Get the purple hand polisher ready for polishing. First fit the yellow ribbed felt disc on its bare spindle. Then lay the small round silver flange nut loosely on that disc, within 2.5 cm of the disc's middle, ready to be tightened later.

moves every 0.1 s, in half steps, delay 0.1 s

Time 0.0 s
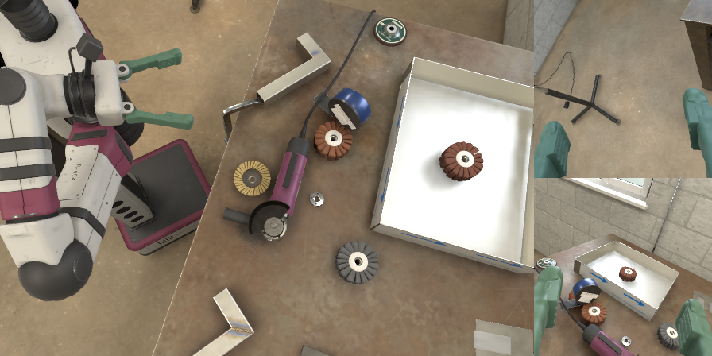C572 R473633326595522521521502402100e432636258 L423659465550566557547535419100e344624464

hold
R500496500 L500496500
R500484500e500484500 L500484500e500484500
R500468500e502466500 L500468500e502468502
R500456500e498458500 L500456500e500456498
R500450500e492458500 L500450500e497454493
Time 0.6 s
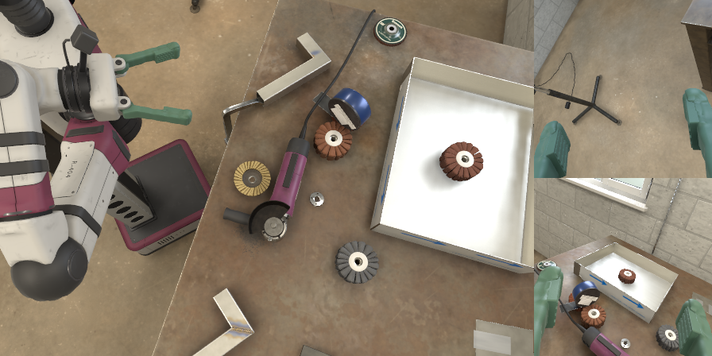C572 R473628326595522521521502402100e432632258 L423654465550566557547535419100e344620464

R500452500e494458501 L500452500e497458495
R498458500e498460500 L500458500e500460500
R500462500e500460500 L500462500e500460500
R502462500e502460500 L500462500e500460500
R500460500e500460500 L500460500e500460500
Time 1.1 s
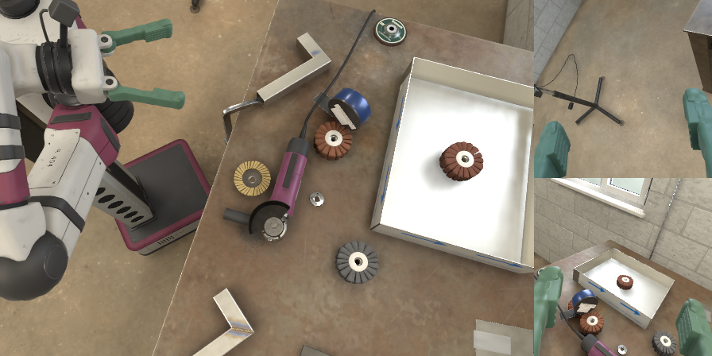C572 R473615326595522521521502402100e431621258 L423642465550566557547535419100e344608463

R500462500e500460500 L500462500e502460502
R500472500e508462500 L500472500e505464507
R500486500e509476498 L500486500e505478507
hold
hold
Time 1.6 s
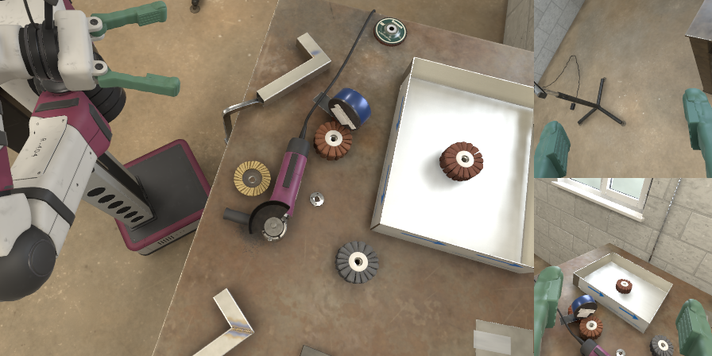C572 R473608326595522521521502402100e432611258 L423635465550566557547535419100e344599464

R500498500
hold
R500500500500500500460
R506506501499500506460
R516514503497502514460
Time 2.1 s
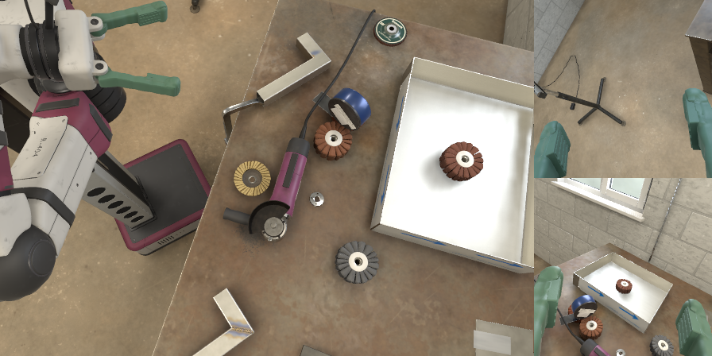C572 R473608326595522521521502402100e432611258 L423635465550566557547535419100e344599464

R525526506493504521500
R531534507490504526500
R535542508489502530460
R539552509491502533460
R545562508491502533460
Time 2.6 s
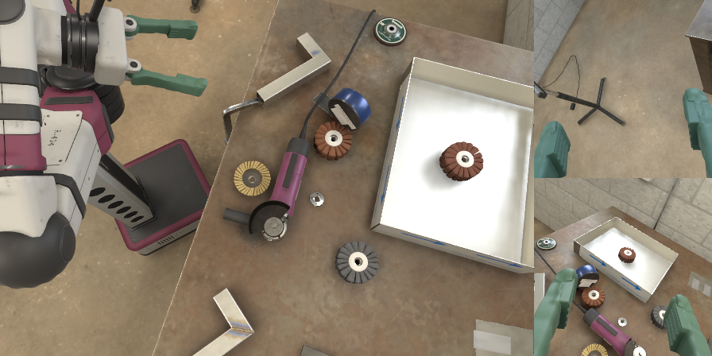C572 R481618328587547516518499402074e440605261 L422634465550566557547535419100e344599464

R549570509488502534466
R550580507489502532500
R546586504490502528500
R542590503492502525500
R539592501493500521500e545530508
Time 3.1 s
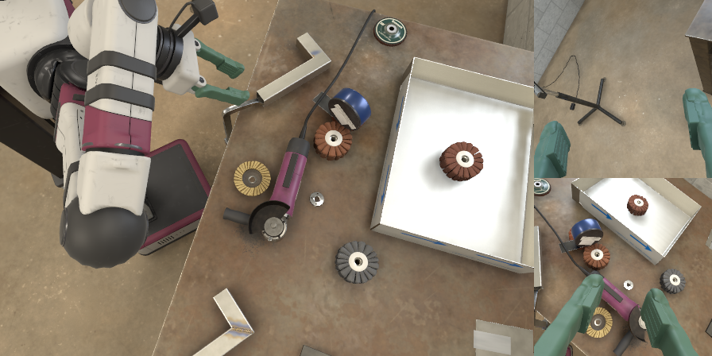C572 R495640330569572508517495402035e459606266 L423635465550566557547535419100e344599464

R535594498494500517500e532530503
R530594494495500513500e527534500
R524596493497498512500e523540497
R520598492498496510500
R516598491498496508500
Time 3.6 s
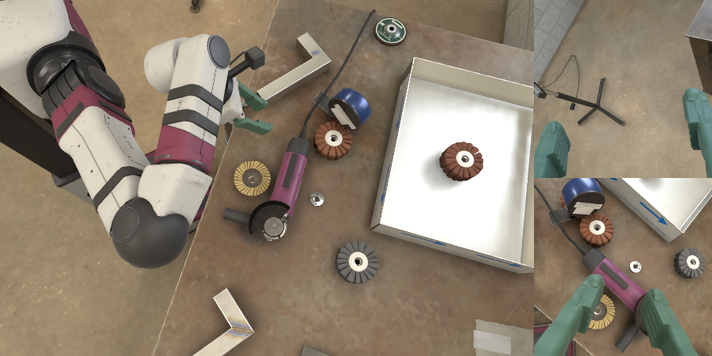C572 R504667329557582505519493402035e469616267 L423634465550566556547534419100e344599464

R513598489501496506500
R507600487501496504500
R501598488502496502500
R497598487504498501500
R493598484504498501500
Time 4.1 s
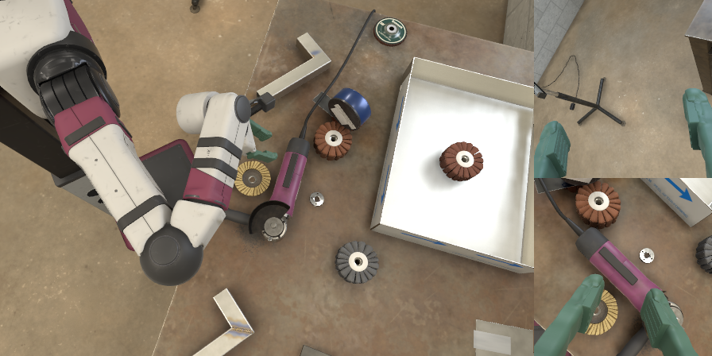C572 R506695326553584508522496403035e470639263 L423634465550566556547534419100e344599464

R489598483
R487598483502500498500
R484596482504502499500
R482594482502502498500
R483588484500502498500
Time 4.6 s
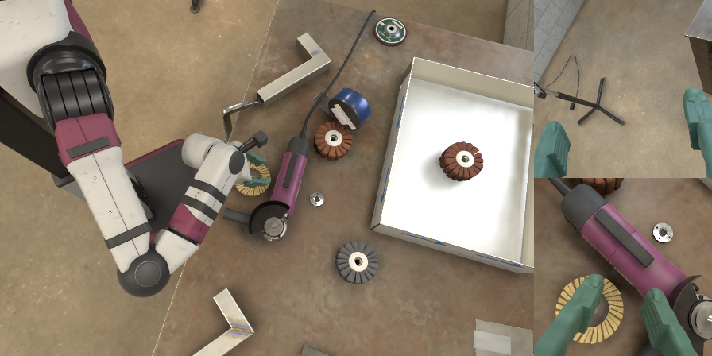C572 R504720321553584511522499403035e454665260 L423634465550566556547534419100e344599464

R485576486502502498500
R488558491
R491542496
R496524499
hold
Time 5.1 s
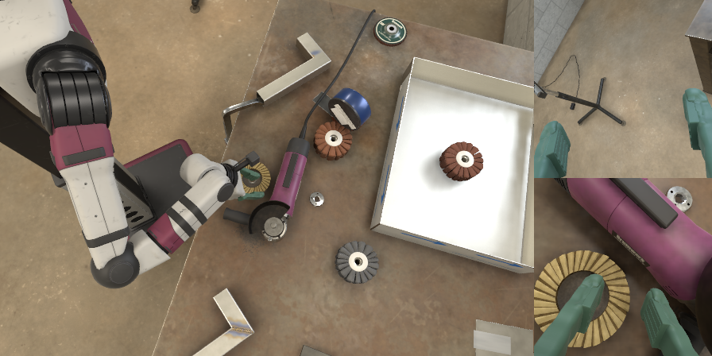C572 R500739318554583511521499402035e436681264 L423634465549566557547535419100e344599464

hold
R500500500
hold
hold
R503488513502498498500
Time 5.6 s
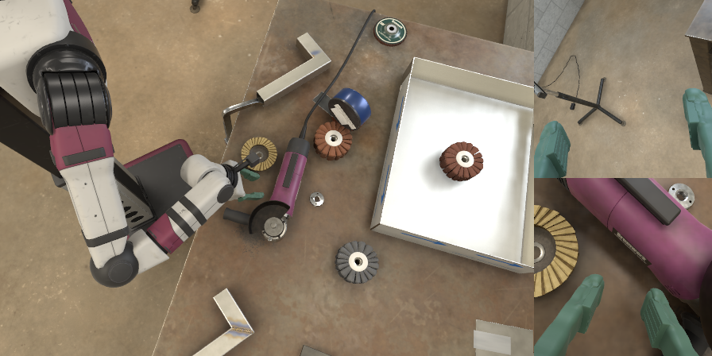C572 R500741318554583511521500402035e435682264 L423634465550566557547535419100e344599464

R508478526502494498500
R516480547500490500500
R521488562500488500500
R522496564500488500500
R518504555500490500500
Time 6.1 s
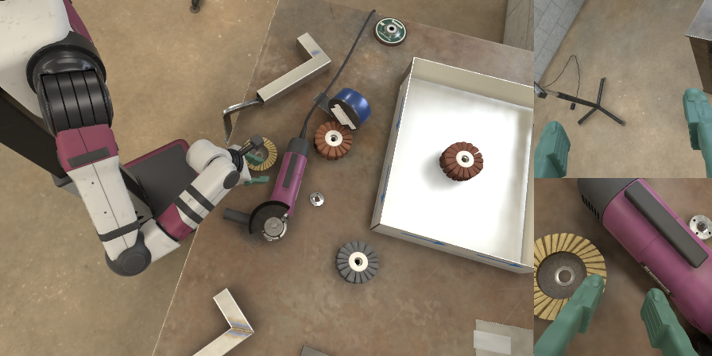C572 R503737328554583516528500404035e439688269 L423634465550566557547535419100e344599464

R511514535500492500500
R505520515500494500500
R501514504
hold
hold
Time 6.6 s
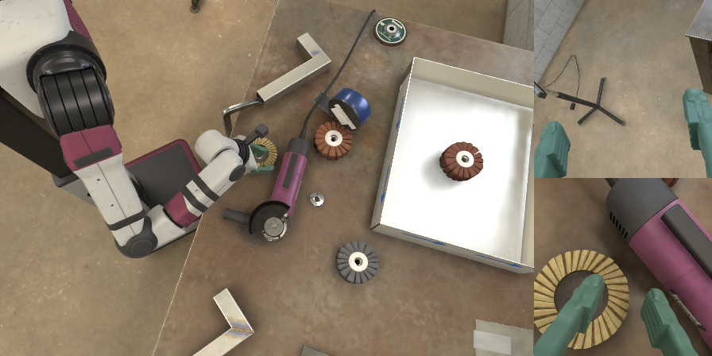C572 R506740336553583519534500406035e439696278 L423634465550566557547535419100e344599464

R500500500
R500502500
R500514500
R498524500
R498528500
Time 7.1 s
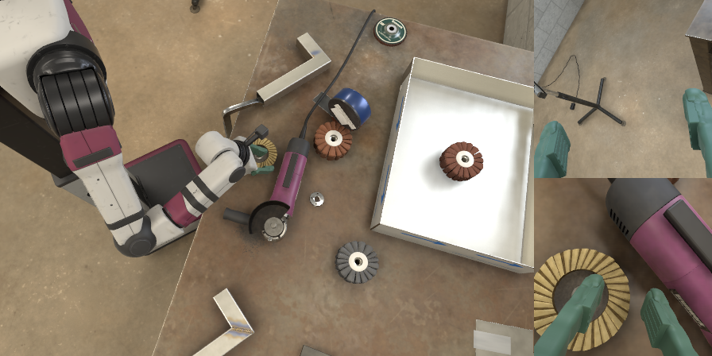C572 R506742336553583519534500406035e438697279 L423634465550566557547535419100e344599464

R500528502
R500524500
R500518500
R500508500
hold
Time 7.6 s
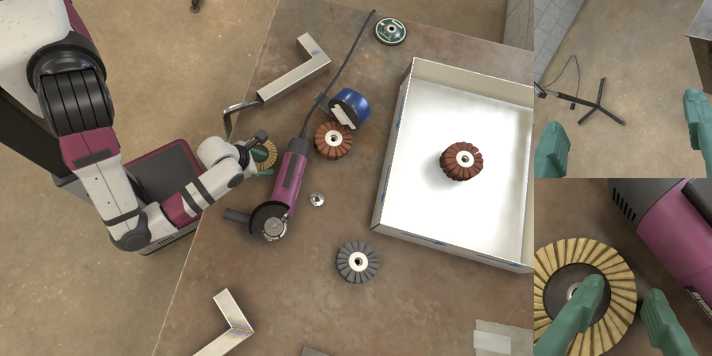C572 R506748336553583519534500406035e435699282 L423634465550566557547535419100e344599464

hold
R500500500500500500464
hold
hold
hold
hold
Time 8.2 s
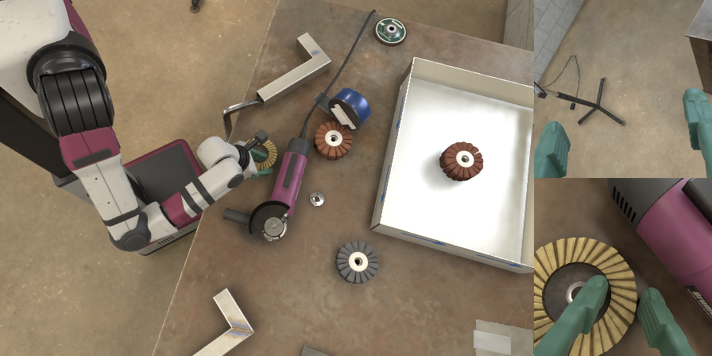C572 R506749336553583519534500406025e435699282 L423634465550566557547535419100e344599464

hold
hold
hold
hold
hold
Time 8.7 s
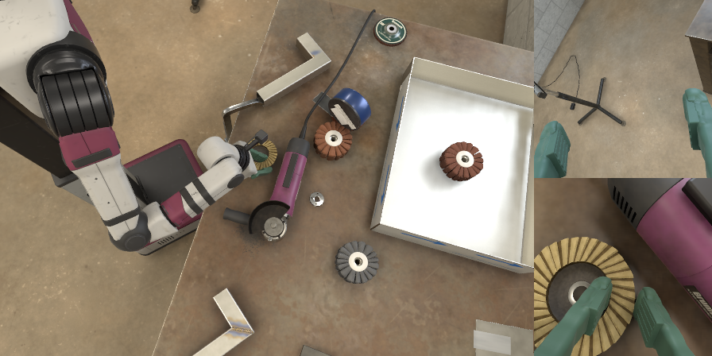C572 R506748336553583519534500406021e435699282 L423634465550566557547535419100e344599464

hold
hold
R500478500
R500452498
R501432494502506500500
R501424486502514498500
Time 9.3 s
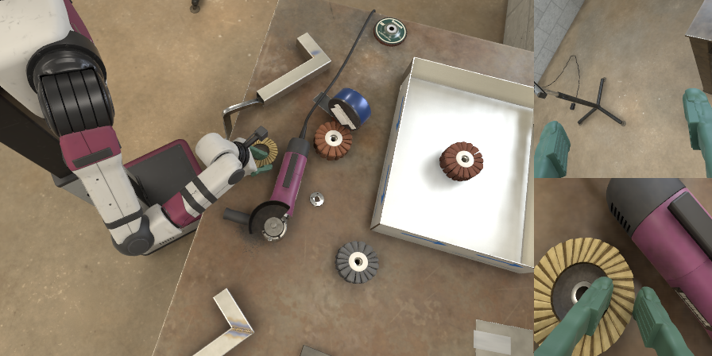C572 R506743336553583519534500406020e437697280 L423634465550566557547535419100e344599464

R501426469502524498500
R501434451503532497500
R502450435503536497500
R501464420503536497500
R501476414503536497500
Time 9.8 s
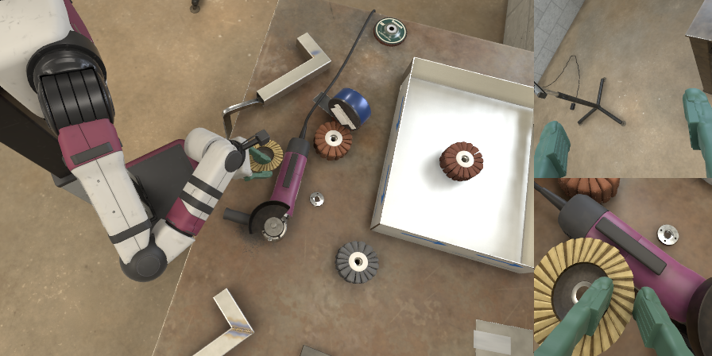C572 R506725326558581508511503401020e449681266 L423635465550566557547535419100e344599464

R501482414503536497500
R501488412501536496500
R501490412501534496500
R501494414503534497500
R500496418503534497500
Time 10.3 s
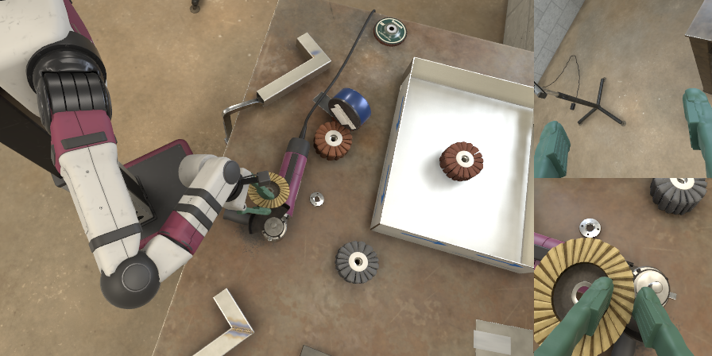C572 R506720299560579489475506403020e453652255 L423634465550566557547535419100e344599464

R501500424503526497500
R500506434500516498500
R501514457
R502520480
R500516492
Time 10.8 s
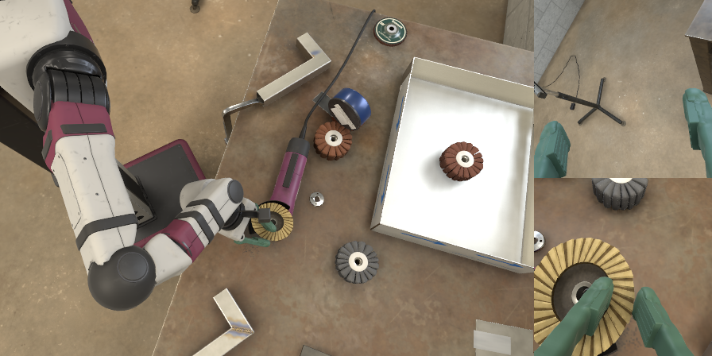C572 R507722282559578480459508409020e455636255 L423634465550566557547535419100e344599464

hold
R500502502
R500502502
hold
R500502500
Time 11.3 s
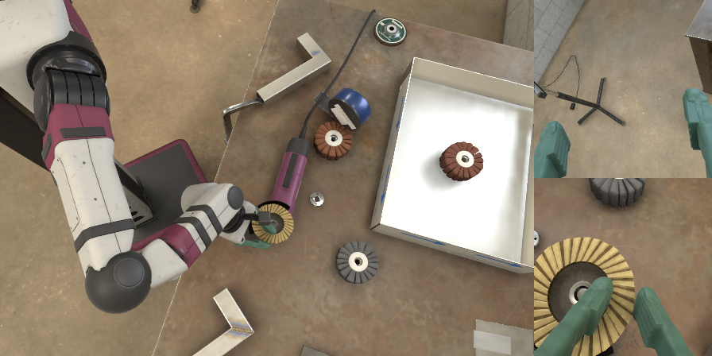C572 R507724282559578480459508409020e453640254 L423634465550566557547535419100e344599464

hold
hold
R500498502
hold
hold
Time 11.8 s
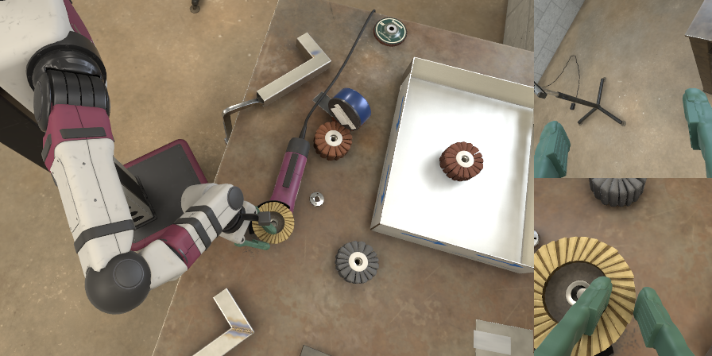C572 R507725282559578480459508409022e452641254 L423634465550566557547535419100e344599464

hold
R500500498
R499502496
R499504496
hold
R500504500
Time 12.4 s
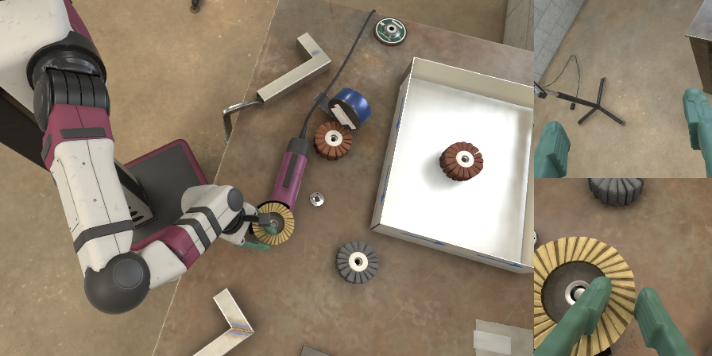C572 R507725281559578480459508409022e452641254 L423634465550566557547535419100e344599464

R500508500
R500510500
R502510502498500502500
R502510502496500501500
R500508500
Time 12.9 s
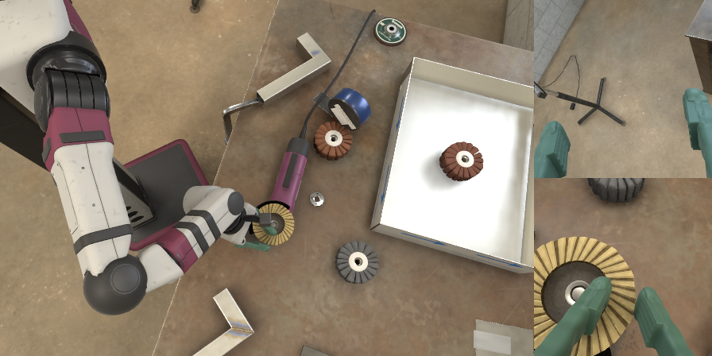C572 R507728282558578479459506409022e450645254 L423634465550566557547535419100e344599464

R500508500498502500500
R500510502
R500508502
R500504500
hold
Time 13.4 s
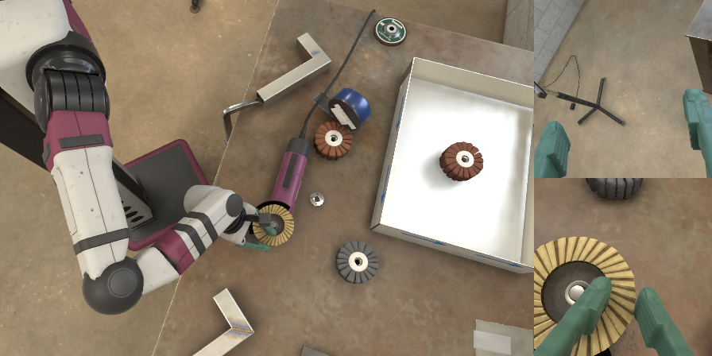C572 R507730281559577477458505409022e447651254 L422634465550566557547535419100e344599464

hold
R502500500500500500500
hold
hold
hold
R500500500500500500500
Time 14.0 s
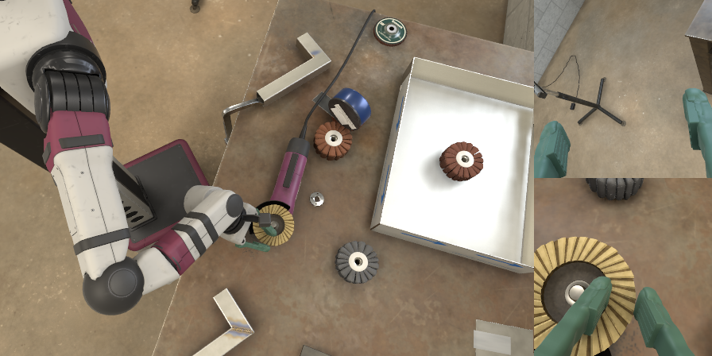C572 R507730281559578478458506409022e447651253 L423634465550566557547535419100e344599464

hold
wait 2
R500500502500500500510
R502500502500500500508
hold
hold
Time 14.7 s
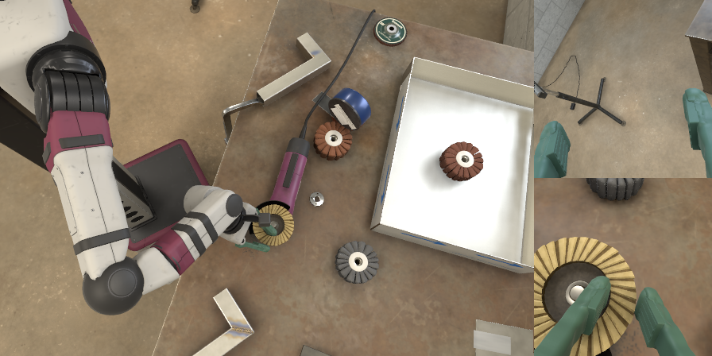C572 R507730282559577478458506409028e447651253 L423634465550566557547535419100e344599464

R500500500
hold
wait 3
R500490500500500502500
R500478500498500502503
R503462505
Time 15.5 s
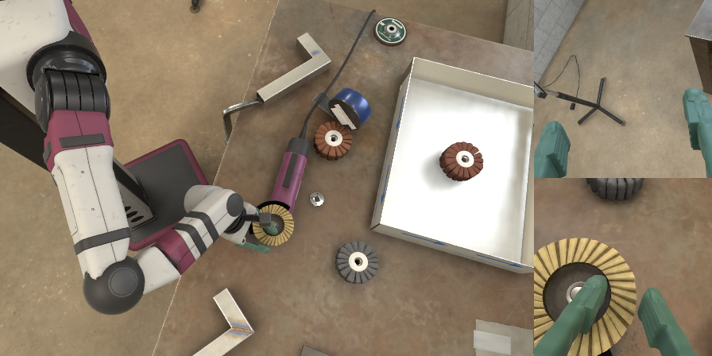C572 R507729282559578478458505409031e448650254 L423634465550566557547535419100e344599464

R513452513500500502512
R540460533501498504500
R566474554502496509512
R578488565503494513500
R581500569503494515511
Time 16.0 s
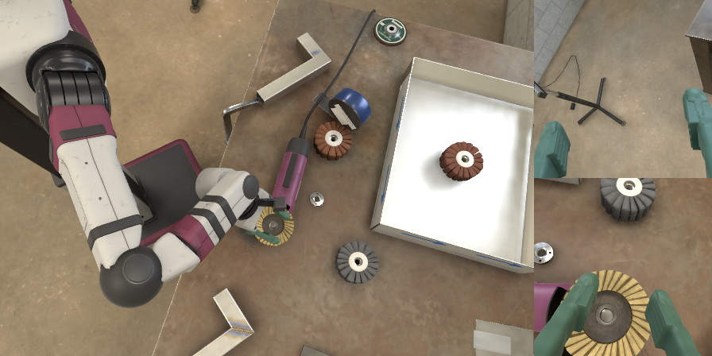C572 R515719289556580478459504409047e457644256 L422635465550566557547535419100e344599464

R581512569505492513500
R577522568505492513500
R570540563503492513500
R558560554503494513500
R535578535503494513500
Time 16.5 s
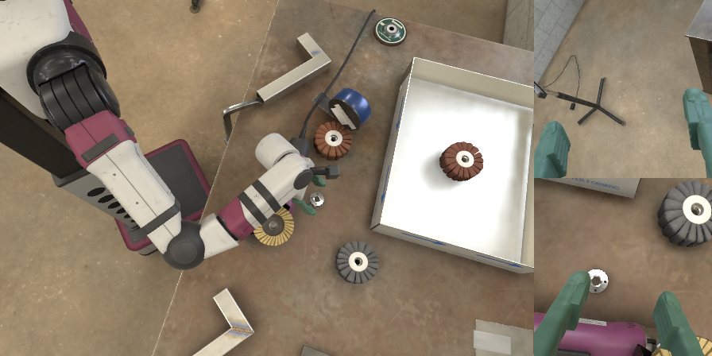C572 R535722306546588484465502407058e469675274 L423634465550566557547535419100e344599464

R513586513501494513500
R502574500502496509500
R498552498501498504500
R497528495
R498508498500500500500
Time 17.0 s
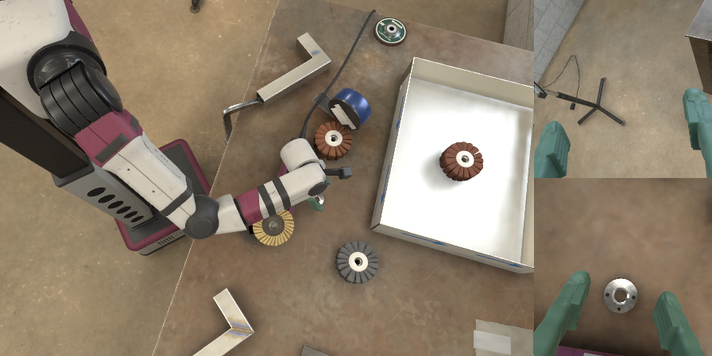C572 R542742313535593489470500405058e472686287 L423634465550566557547535419100e344599464

hold
hold
R501512496
R503524497
R502528498500498498500
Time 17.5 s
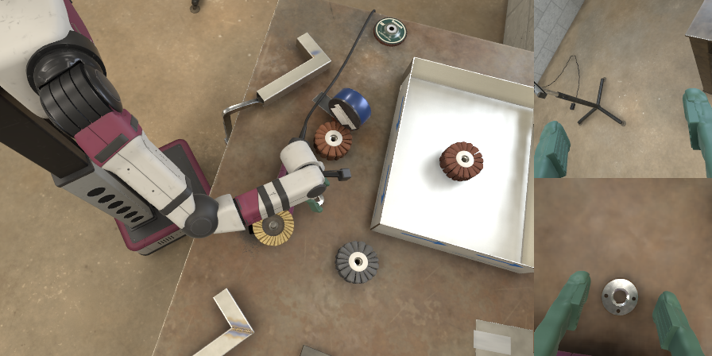C572 R542744312535593489470500405058e471687287 L423634465550566557547535419100e344599464

R502526498
R500520500
R500514500
hold
R500502500
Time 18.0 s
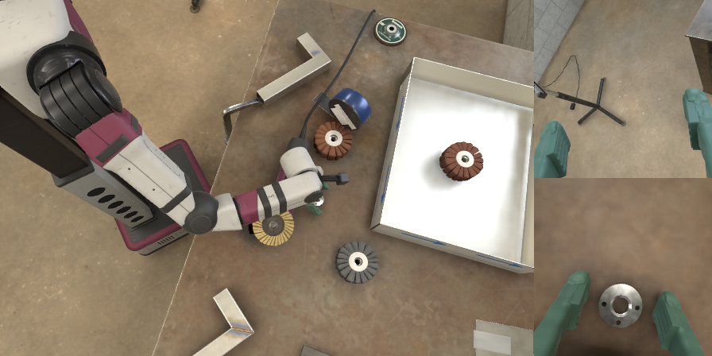C572 R542750312536593489471500404058e471689289 L423634465550566557547535419100e344599464

R500502500500500500478
hold
hold
hold
hold
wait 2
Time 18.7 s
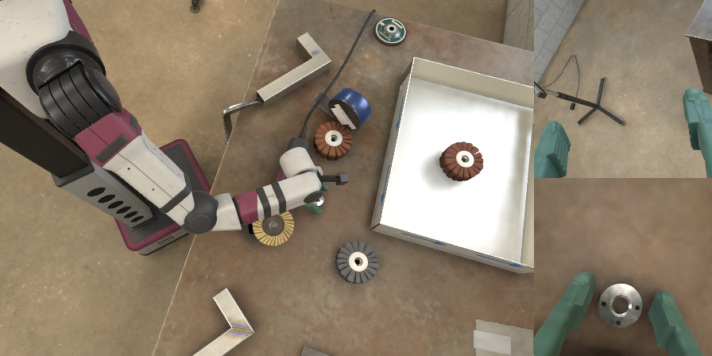C572 R542751312536593489471500404046e470689289 L423634465550566557547534419100e344599464

hold
hold
hold
R502478500
R502450500500502500500
R498424498500506500500
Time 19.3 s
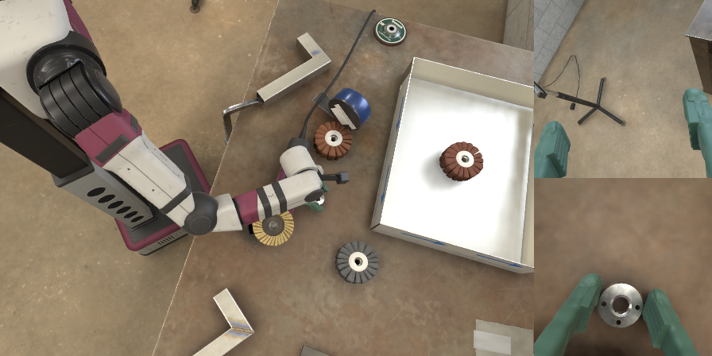C572 R542747312536593489470500404039e471689289 L423634465550566557547535419100e344599464

R491410494500512498500
R476404487501518496500
R462410477503522497500
R441430462503524497500
R423454452501526496500
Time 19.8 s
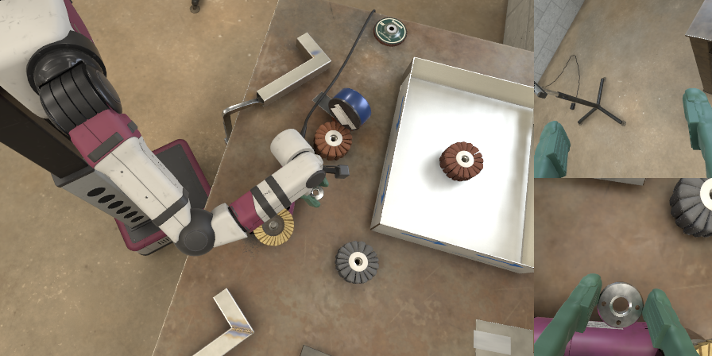C572 R538725309537592486459503409039e472677277 L423635465549566557547535419100e344599464

R411476447501526496500
R410490445502524498500
R415504450502520498500
R427514459502516498500
R455526473500510500500
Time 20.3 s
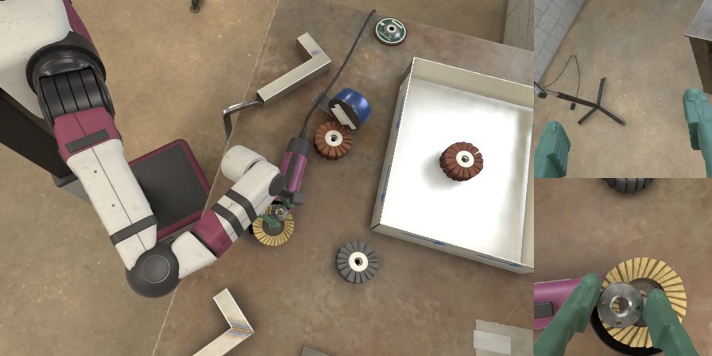C572 R514719295537590479440507420039e461654259 L423634465550566557547535419100e344599464

R480534487
R495530495
R500518498
R500508500
hold
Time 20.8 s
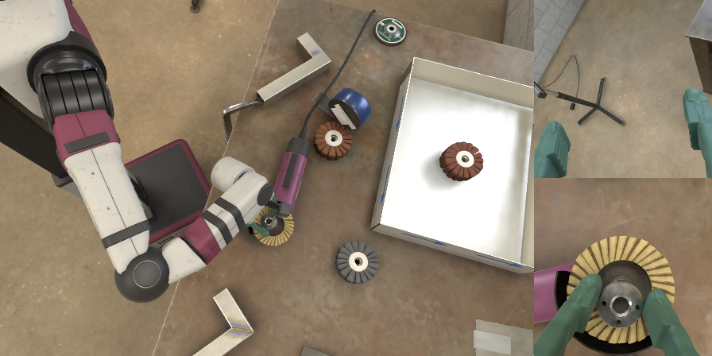C572 R508727291536591478436506423039e456656258 L423634465550566557547535419100e344599464

hold
R500498500
R502500500500500500513
hold
R500500500
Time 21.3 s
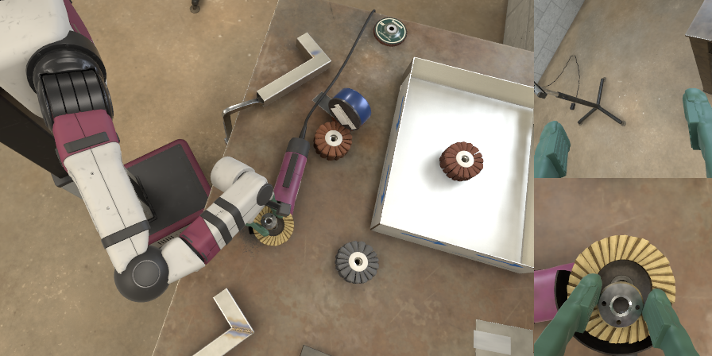C572 R508727292536590478436507423039e456657258 L423634465550566557547535419100e344599464

hold
hold
hold
R500498500
R500492500
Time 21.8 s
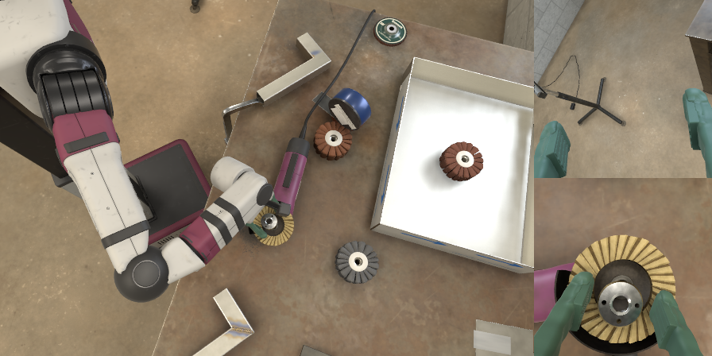C572 R508727292536590478436507423052e456657258 L423634465550566557547535419100e344599464

R498482500500500500503
R496464501
R493444503497500497538
R484426507488500491500
R473418512478502487500
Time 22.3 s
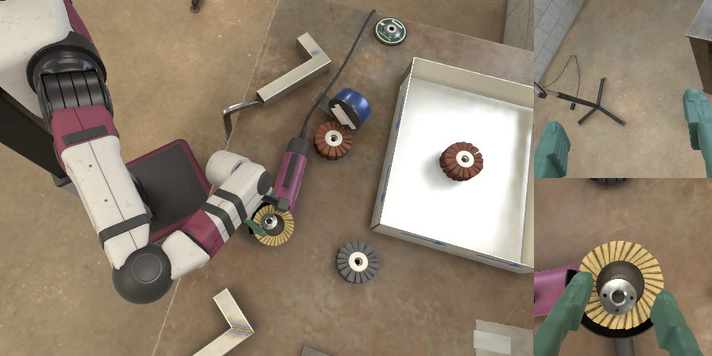C572 R507717292538589475436506423056e460645257 L423634465550566557547535419100e344599464

R468432513478502489500
R473452510482500490500
R485476505
R496494499496502499500
R500500498
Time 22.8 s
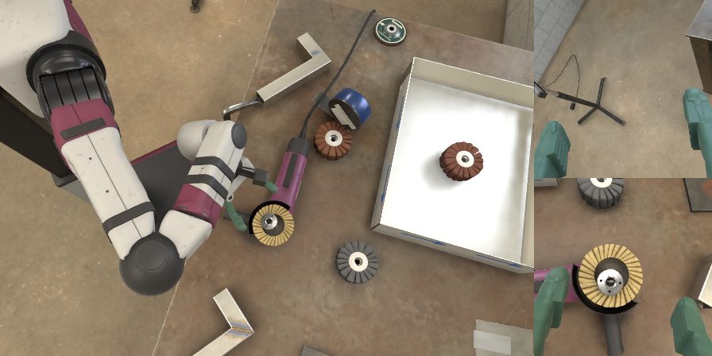C572 R500703295545581463436500423090e464638260 L423635465549566557547535419100e344599464

hold
hold
hold
hold
hold
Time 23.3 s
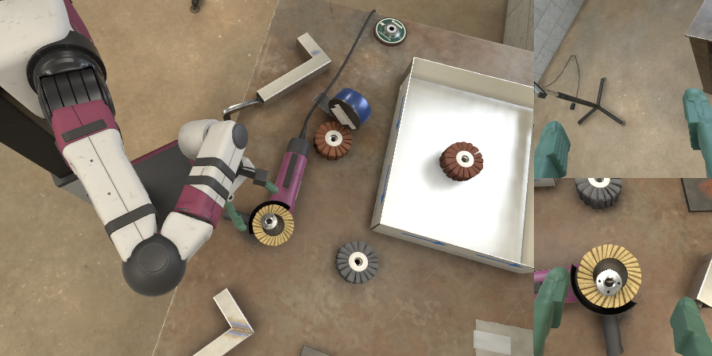C572 R501703295545581462436500423090e464640260 L423634465550566557547535419100e344599464

hold
hold
hold
hold
hold
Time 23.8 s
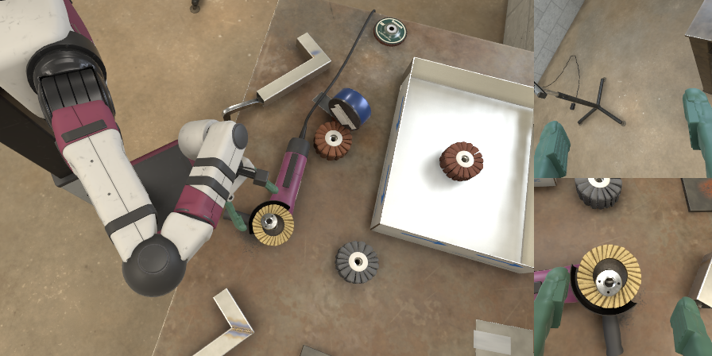C572 R501703294545581462436500423090e464640260 L423634465550566557547535419100e344599464

hold
hold
